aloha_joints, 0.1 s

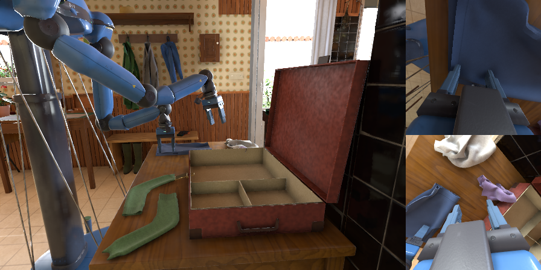R joints -35 48 61 -8 -96 -17, 634 135 178, 26 0 -97, 74 -64 20, 60. L joints -4 -10 119 0 -108 99, 364 195 18, 0 0 -100, 100 7 0, 60. Torso joints 617. Base. Camera 503 -972 388, 5 97 -24, 100 -6 -2
[-0.077, -0.180, 2.070, -0.004, -1.890, 1.720, 0.64, -0.613, 0.842, 1.058, -0.147, -1.683, -0.295, 0.64, 0.617, 0.000, 0.000, 0.000]

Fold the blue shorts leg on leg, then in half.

[-0.066, -0.160, 2.088, 0.001, -1.928, 1.706, 0.64, -0.613, 0.842, 1.057, -0.147, -1.683, -0.295, 0.64, 0.617, 0.000, 0.000, 0.000]
